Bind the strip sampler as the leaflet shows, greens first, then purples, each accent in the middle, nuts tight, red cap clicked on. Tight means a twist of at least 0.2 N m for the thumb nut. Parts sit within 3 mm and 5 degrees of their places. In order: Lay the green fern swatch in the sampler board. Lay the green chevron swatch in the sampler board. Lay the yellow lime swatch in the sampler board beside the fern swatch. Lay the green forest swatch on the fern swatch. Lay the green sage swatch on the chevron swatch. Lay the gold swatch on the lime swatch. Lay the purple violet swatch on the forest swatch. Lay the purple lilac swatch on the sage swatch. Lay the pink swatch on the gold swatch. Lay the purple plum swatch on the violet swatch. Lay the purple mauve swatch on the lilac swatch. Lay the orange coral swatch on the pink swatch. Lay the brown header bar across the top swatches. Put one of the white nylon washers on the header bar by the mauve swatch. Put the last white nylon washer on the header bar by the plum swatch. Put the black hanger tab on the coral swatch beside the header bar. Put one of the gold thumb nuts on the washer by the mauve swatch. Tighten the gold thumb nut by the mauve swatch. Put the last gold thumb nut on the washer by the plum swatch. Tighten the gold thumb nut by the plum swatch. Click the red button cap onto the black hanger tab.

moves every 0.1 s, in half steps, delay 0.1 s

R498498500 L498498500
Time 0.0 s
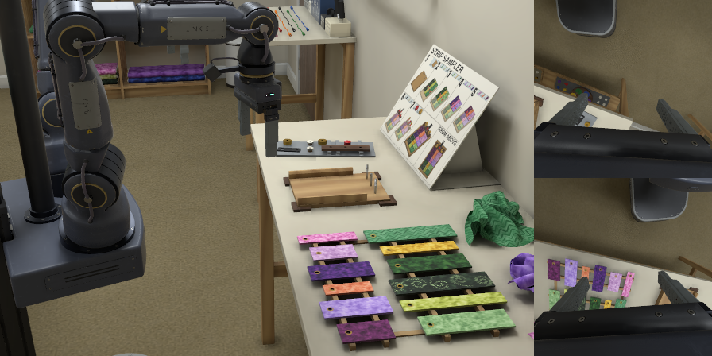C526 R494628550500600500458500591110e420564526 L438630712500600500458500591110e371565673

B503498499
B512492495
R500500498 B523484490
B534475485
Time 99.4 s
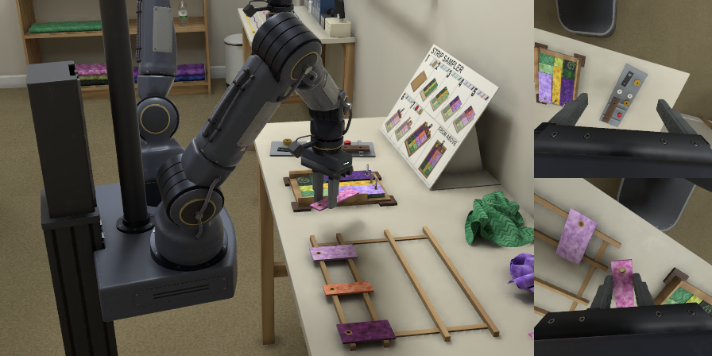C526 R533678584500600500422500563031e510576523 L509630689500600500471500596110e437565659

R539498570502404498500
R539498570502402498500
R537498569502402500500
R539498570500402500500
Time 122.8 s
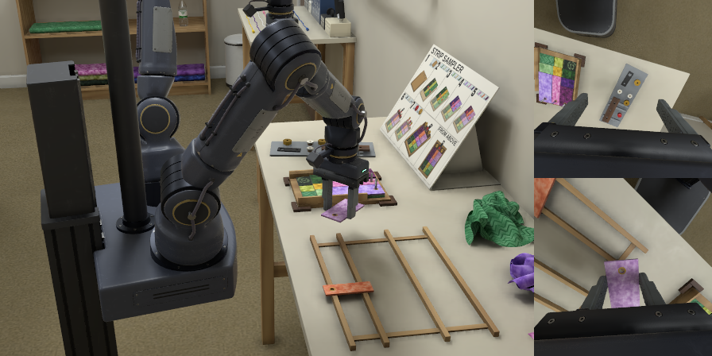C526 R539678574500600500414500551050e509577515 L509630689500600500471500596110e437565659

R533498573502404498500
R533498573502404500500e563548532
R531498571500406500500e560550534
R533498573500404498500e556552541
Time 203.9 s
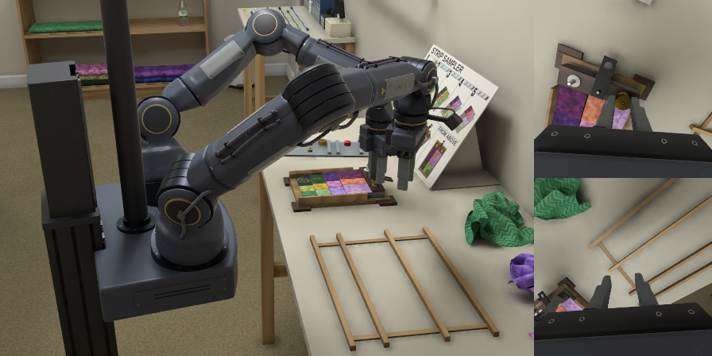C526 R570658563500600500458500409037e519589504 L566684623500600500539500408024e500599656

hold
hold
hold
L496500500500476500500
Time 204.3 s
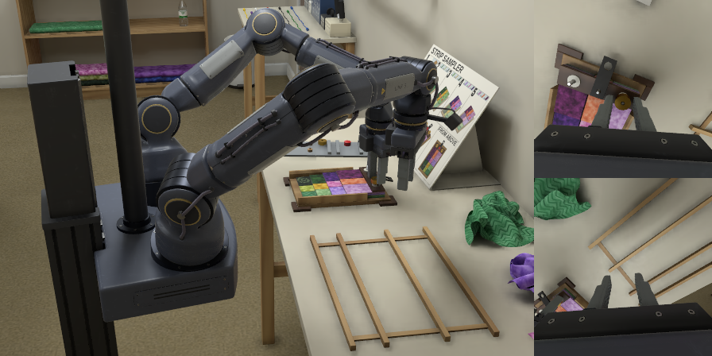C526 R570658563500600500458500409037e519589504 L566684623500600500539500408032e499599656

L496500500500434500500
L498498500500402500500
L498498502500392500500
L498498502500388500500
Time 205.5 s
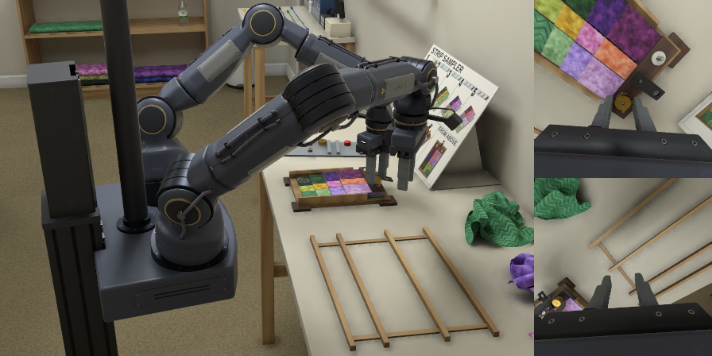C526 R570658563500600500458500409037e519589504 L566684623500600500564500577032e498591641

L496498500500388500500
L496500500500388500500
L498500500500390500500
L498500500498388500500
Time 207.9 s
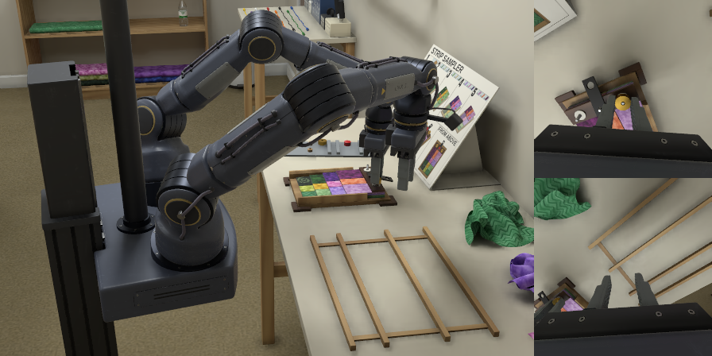C526 R570658563500600500458500409037e519589504 L566684623500600500463500407024e496591613

hold
L498498502500524500500
L496498502500564500500
L496498502500596500500
L498498502500610500500
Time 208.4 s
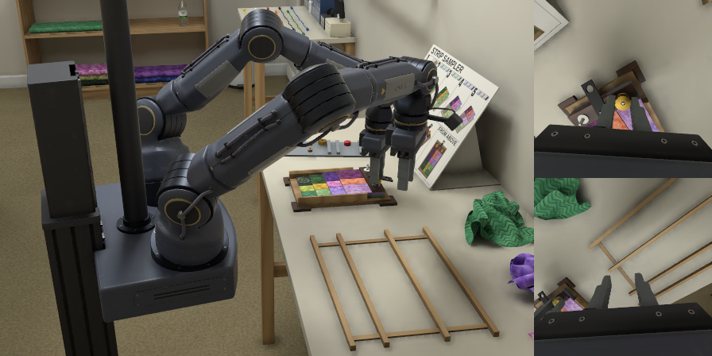C526 R570658563500600500458500409037e519589504 L566684623500600500438500422023e496590616

L498498502500612500500
L498498502500612500500
L498498502500610500500
L498498502500610500500
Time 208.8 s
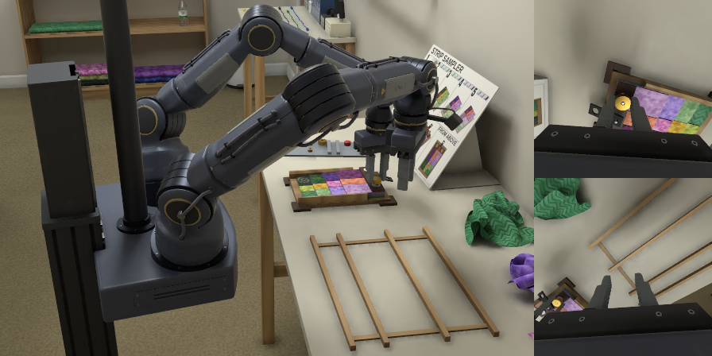C526 R570658563500600500458500409037e519589504 L566685623500600500401500489023e496589623

L498498502500610500500
L498498502500610500500
L498498502500612500500
L498498502500612500500
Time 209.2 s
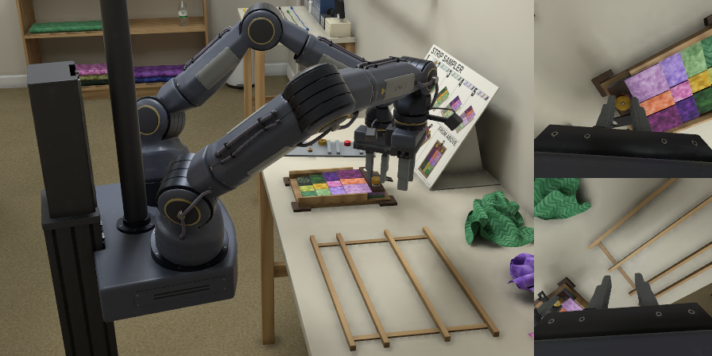C526 R570658563500600500458500409037e519589504 L566685623500600500429500570023e497589630

L498498500500610500500
L498498500500612500500
L498498500500612500500
L498498500500610500500
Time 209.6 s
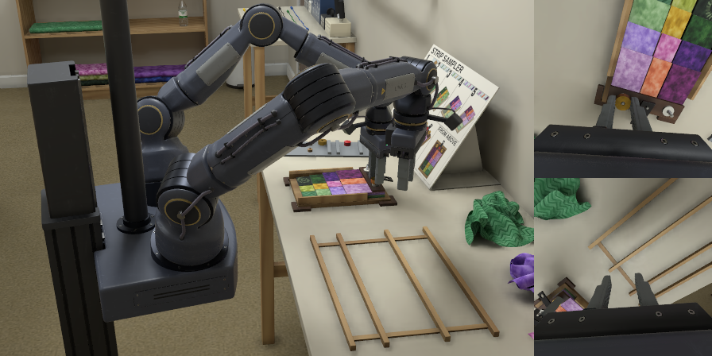C526 R570658563500600500458500409037e519589504 L566685623500600500489500599023e497590637

L498498500500610500500
L498498500500610500500
L498498500500610500500
L498498500500610500500
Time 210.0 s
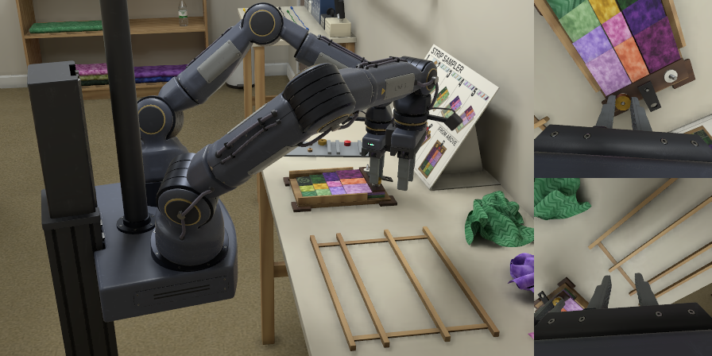C526 R570658563500600500458500409037e519589504 L566685623500600500562500578023e498592643

L498498500500610500500
L498498500500612500500
L498498500500612500500
L498498500500610500500
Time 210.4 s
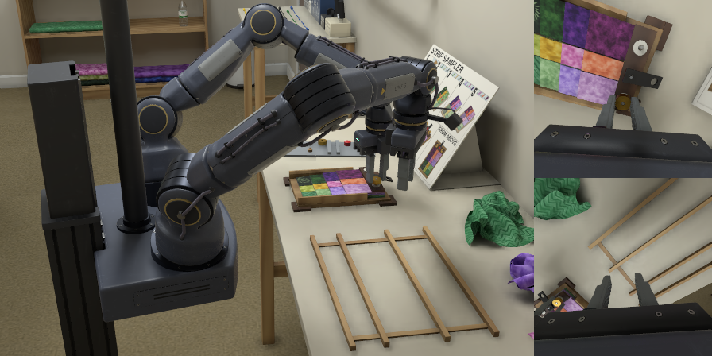C526 R570658563500600500458500409037e519589504 L566685623500600500600500502023e498594649

L498498500500612500500
L498498500500610500500
L498498500500612500500
L498498500500612500500
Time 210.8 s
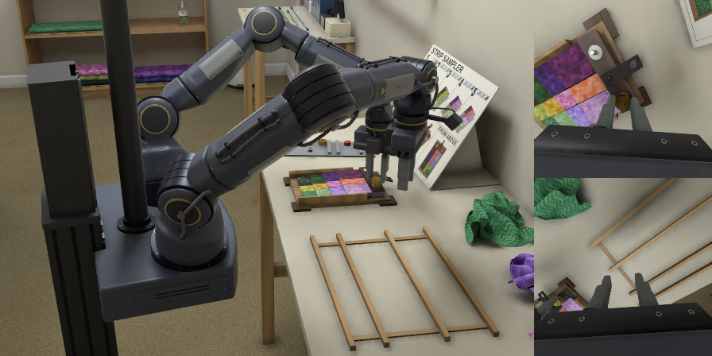C526 R570658563500600500458500409037e519589504 L566685623500600500572500431024e499597653

L498498500500590500500
L498498502500550500500
hold
hold
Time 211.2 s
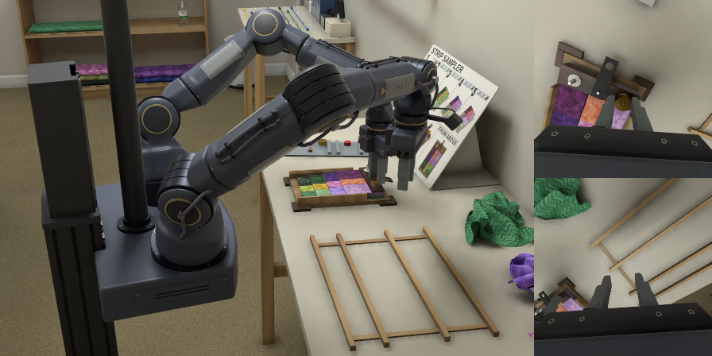C526 R570658563500600500458500409037e519589504 L566685623500600500539500408025e500599656

hold
L496500502500534500500
L496500502500564500500
L494500503500554500500
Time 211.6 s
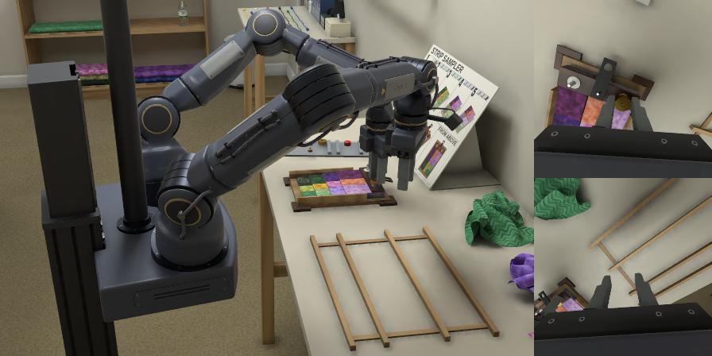C526 R570658563500600500458500409037e519589504 L567685623500600500526500403026e500600657

L494500503500524500500
hold
hold
L498500502500498500514
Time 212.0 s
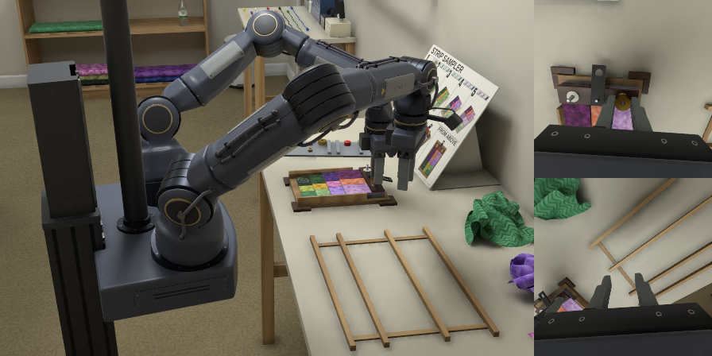C526 R570658563500600500458500409037e519589504 L566685623500600500508500400024e500600657

L498500502500498500508
hold
hold
L498498500
L498496498500500500500
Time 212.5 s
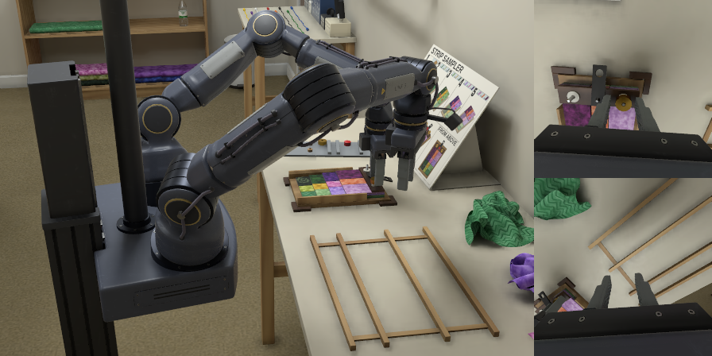C526 R570658563500600500458500409037e519589504 L566685624500600500509500400032e500601657

L496498498500494500500
L498498500500456500500
L498498502500416500500
L498498500500394500500
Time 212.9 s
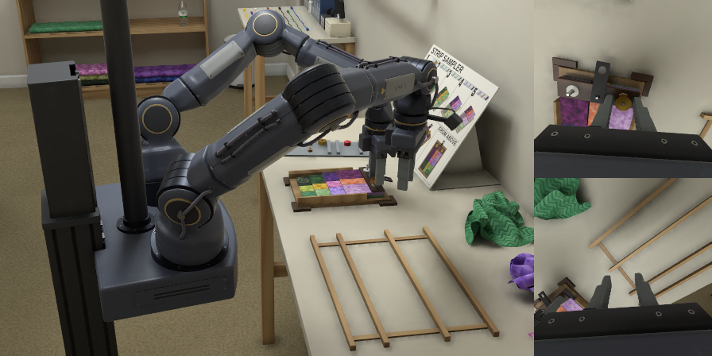C526 R570658563500600500458500409037e519589504 L566685623500600500537500407032e500599656

L496498500500388500500
L498498500500390500500
L498498500500390500500
L498498500500388500500
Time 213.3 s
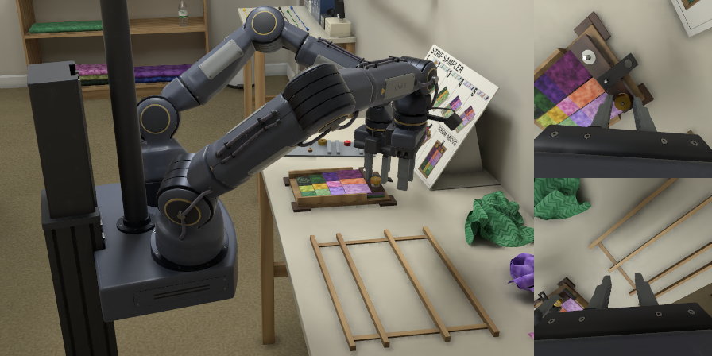C526 R570658563500600500458500409037e519589504 L566685623500600500595500469032e499596651

L498498500500396500500
L498498500500432500500
hold
hold
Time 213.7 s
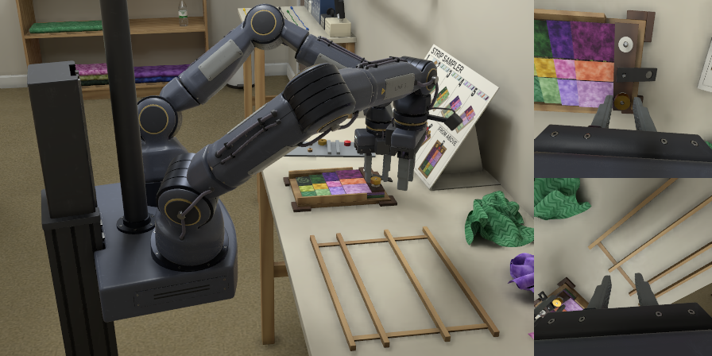C526 R570658563500600500458500409037e519589504 L566685623500600500600500509032e499594648

L498500502500500500482
hold
hold
hold
L498498500
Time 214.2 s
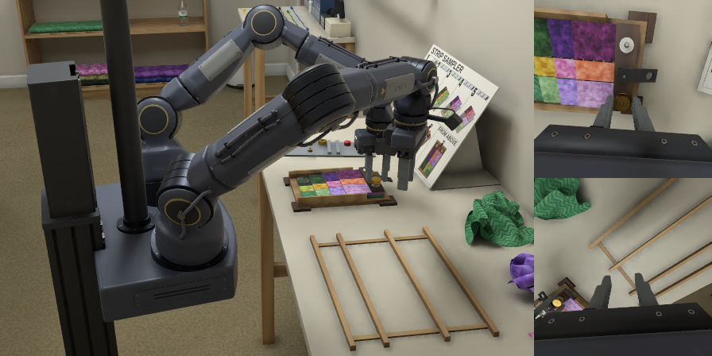C526 R570658563500600500458500409037e519589504 L566685623500600500600500509025e499594648

hold
L498498500500506498500
L498498500500536498500
L498498500500562500500
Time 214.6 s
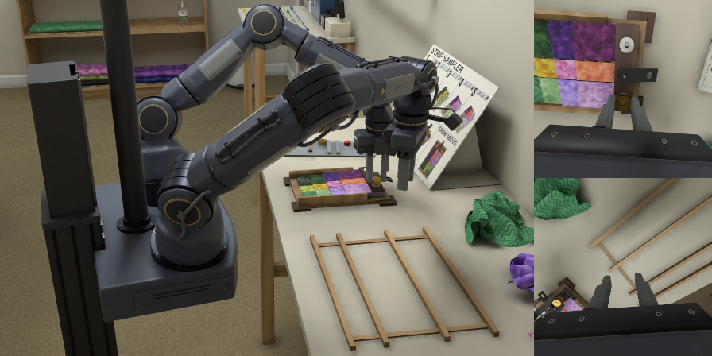C526 R570658563500600500458500409037e519589504 L566685623500600500600500499024e498594648

L498498500500550500500
hold
L498498500
hold
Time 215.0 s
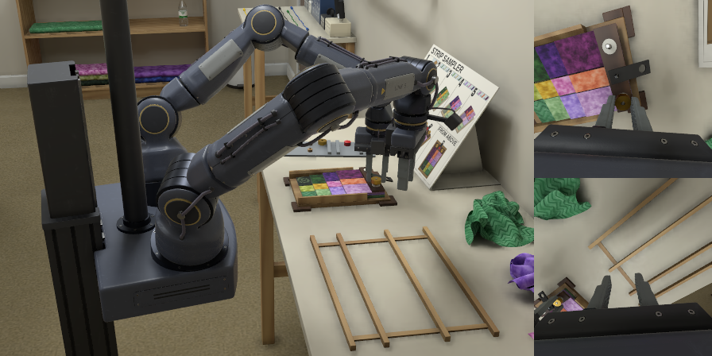C526 R570658563500600500458500409037e519589504 L566685623500600500598500478024e499595650

L498498500500502500515
L498498500500502500510
hold
hold
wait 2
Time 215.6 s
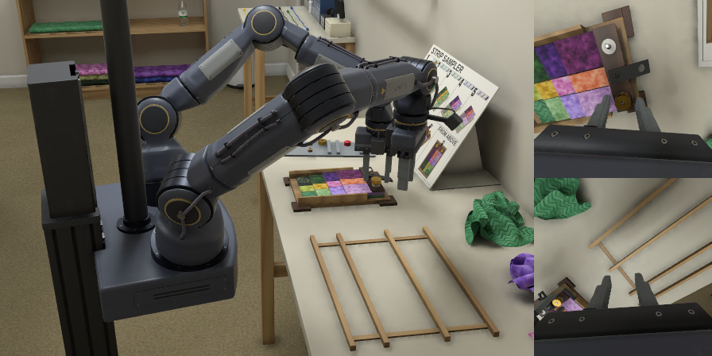C526 R570658563500600500458500409037e519589504 L566685623500600500597500478034e499595650

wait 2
L498484502
L496468504500498500500
L492452521500488498500
L484450544500474500500
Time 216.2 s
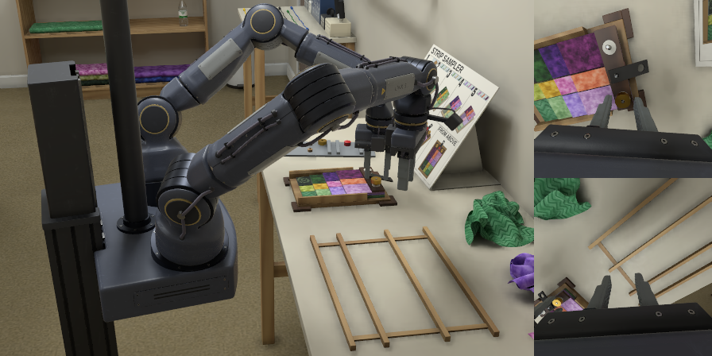C526 R570658563500600500458500409037e519589504 L566681624500600500598500479034e497593650

L474468579500452500500
L464492606500436500500
L458504623500426500500
L458506625500426500500
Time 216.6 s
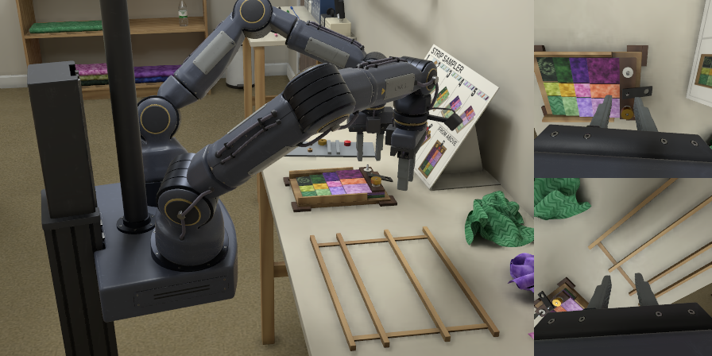C526 R570658563500600500458500409037e519589504 L561676641500600500599500515034e488587658

L460506623500426500500
L458506627500424500500
L458506623500424500500
L458506623500426500500
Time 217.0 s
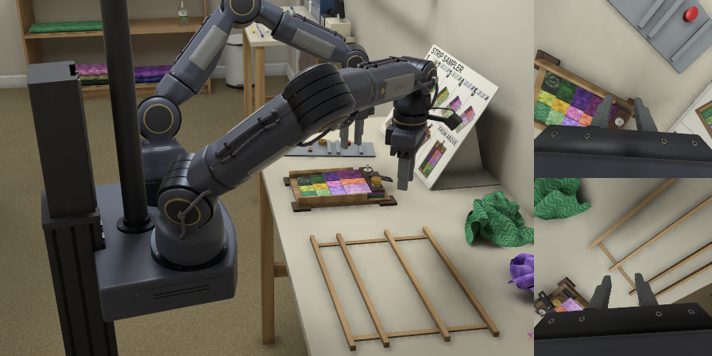C526 R570658563500600500458500409037e519589504 L552677669500600500573500568034e481584666

L458506623500426500500
L461506618500428500500
L463506612500430500500
L467508598500440500500
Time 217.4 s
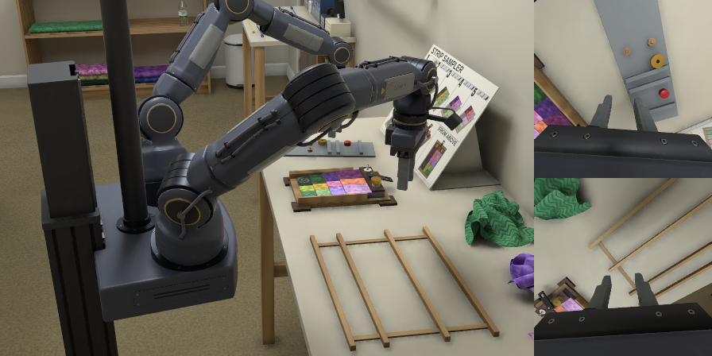C526 R570658563500600500458500409037e519589504 L544679694500600500530500595034e477585672

L473518573500456500500
L481528550500470500500
L489532527500482500500
L495524511
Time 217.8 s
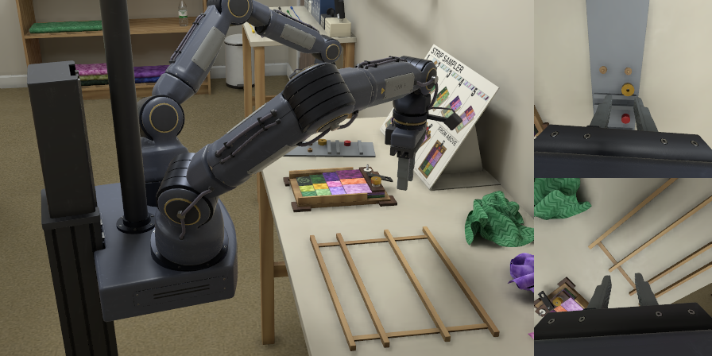C526 R570658563500600500458500409037e519589504 L540683705500600499507501600034e477588676

L498512502
L498504500
hold
hold
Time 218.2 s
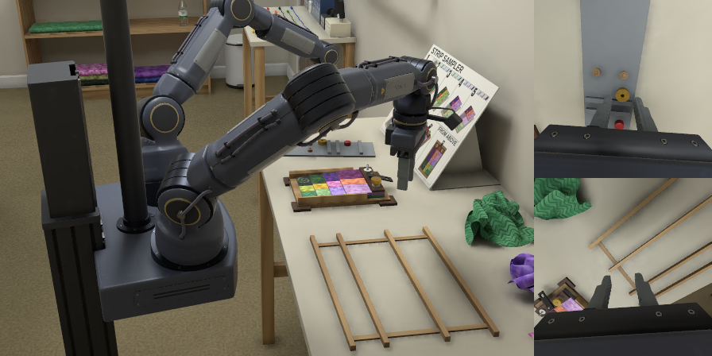C526 R570658563500600500458500409037e519589504 L540686706500600500505500600034e478589676

hold
hold
L500498496
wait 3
L498514498
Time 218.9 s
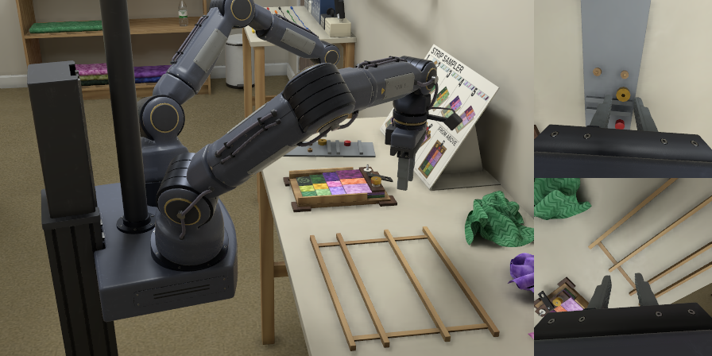C526 R570658563500600500458500409037e519589504 L540686705500600500505500600034e478589676

L496528498
L496532500
L498524500500500500485
L498514500
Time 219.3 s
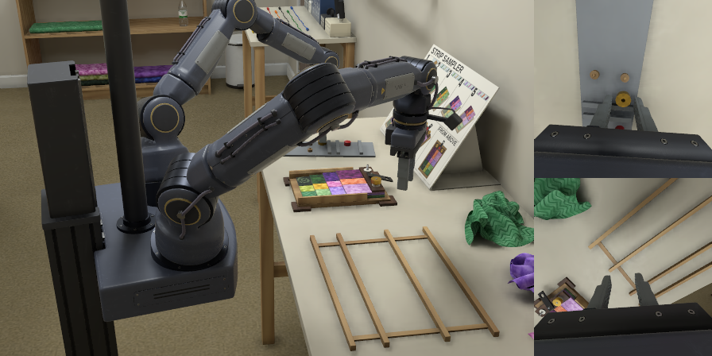C526 R570658563500600500458500409037e519589504 L540692705500600499505501600034e480591677

hold
hold
hold
hold
hold
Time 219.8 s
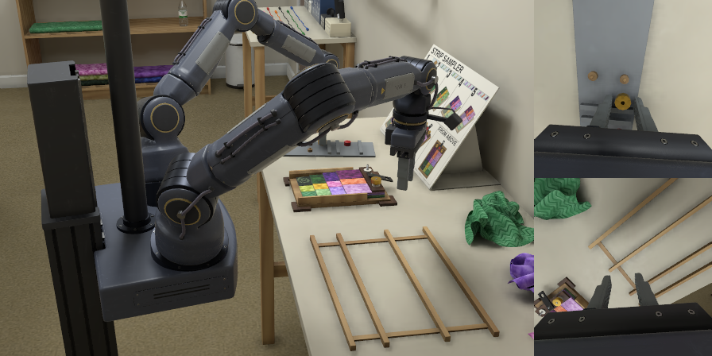C526 R570658563500600500458500409037e519589504 L540692706500600500505500600027e480592677

hold
L498496498
L498482498502500500493
L500466498502500500504
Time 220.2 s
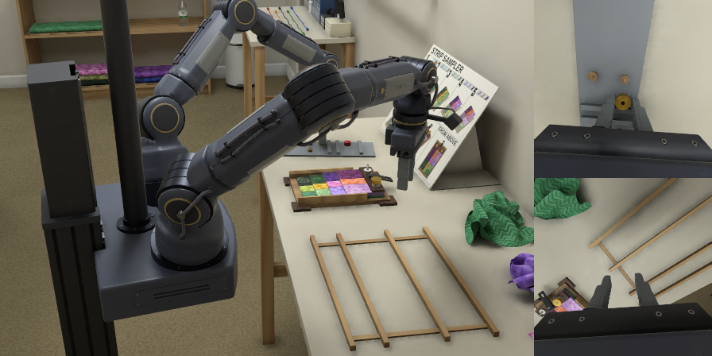C526 R570658563500600500458500409037e519589504 L540691705500600500505500600025e479591677

L500446498500498500500
L500432496500492500500
L506434479500470500500
L514448458500444500500
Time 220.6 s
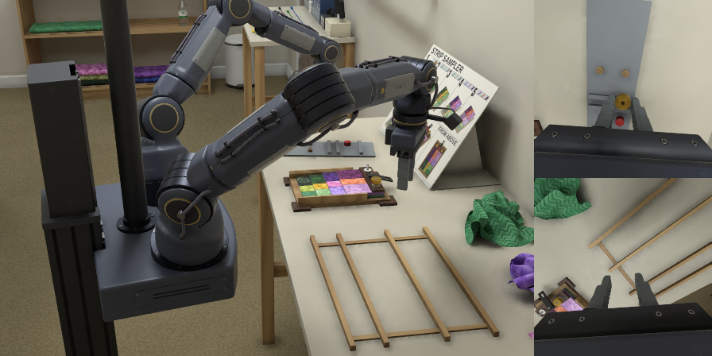C526 R570658563500600500458500409037e519589504 L541678703500600500491500600025e476586673

L521470444500422500500
L524488437500412500500
L524500433498408500500
L522502436498408500500
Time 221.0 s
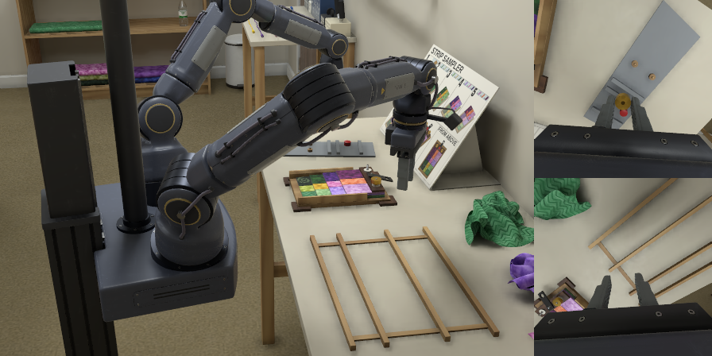C526 R570658563500600500458500409037e519589504 L546676692500600500442500581025e480583665

L522502436500408500500
L526500433500406500500
L526500433500406498500
L524502435500408500500
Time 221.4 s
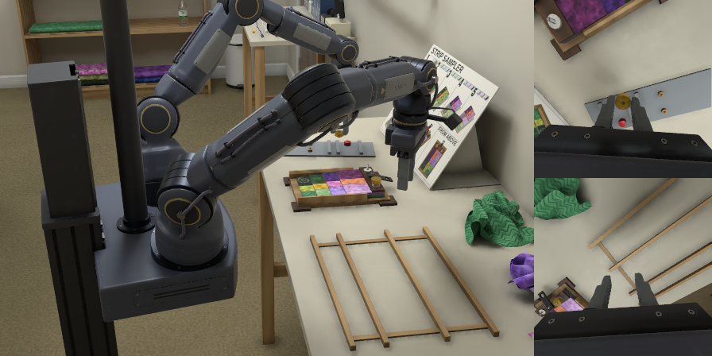C526 R570658563500600500458500409037e519589504 L551676678500600500404500528025e485582655

L522500436500408500500
L522500436500406500500
L524500435500406498500
L524502433500406498500
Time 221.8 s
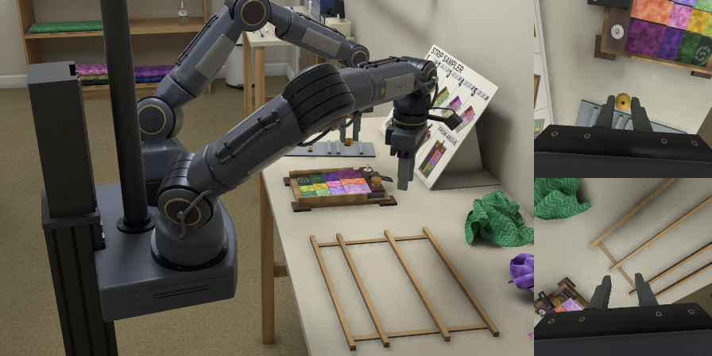C526 R570658563500600500458500409037e519589504 L556677665500600500407500463025e489582643

L524502435500408500500
L522500438500408500500
L521500444500416500500
L517500448500424498500
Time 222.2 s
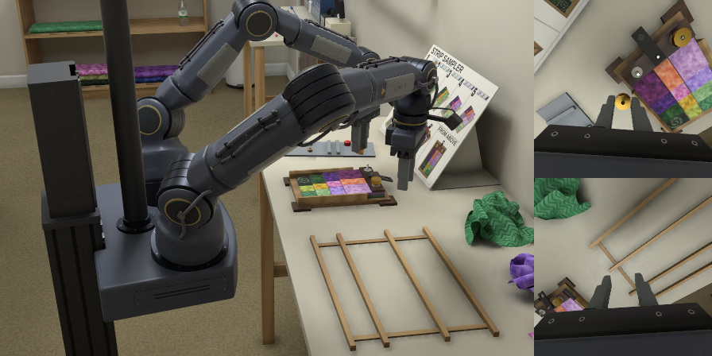C526 R570658563500600500458500409037e519589504 L561677652500600500447500415025e493585631

L516500456500436500500
L511500467500450500500
L508506477500464500500
L503510488500478498500
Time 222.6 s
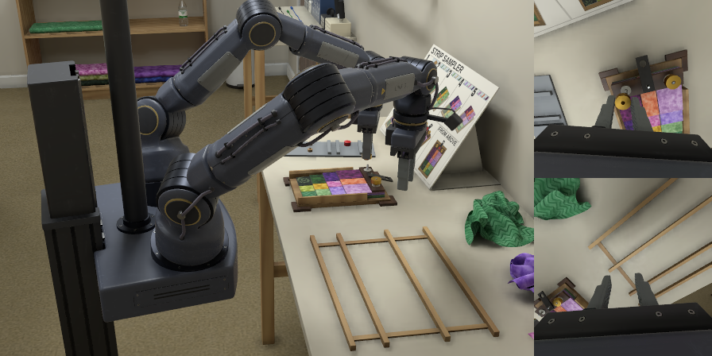C526 R570658563500600500458500409037e519589504 L564678644500600500484500401025e495587624

L501508494
hold
L498498500500500500500
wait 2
L496502502
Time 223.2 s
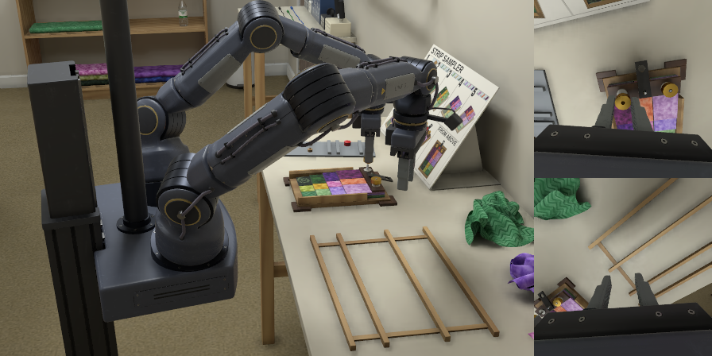C526 R570658563500600500458500409037e519589504 L564679644500600500486500401025e495588623

L496506502
L496510502
L498510502
L498508502
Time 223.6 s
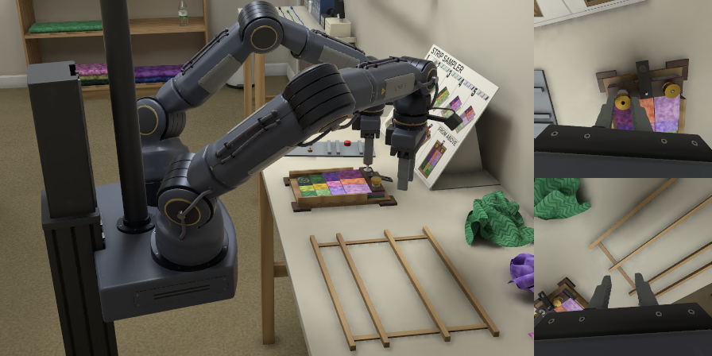C526 R570658563500600500458500409037e519589504 L564681644500600500486500401025e496588623

L498504500
hold
hold
hold
hold
